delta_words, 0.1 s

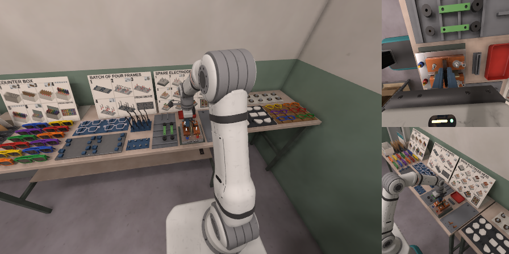R -21 529 567, 0 100 0, -15 0 99, 9. Base. Camera 616, 0 70 71, 100 0 0

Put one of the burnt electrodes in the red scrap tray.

R left 2 up 24 away 10 tipaway 0 close 2
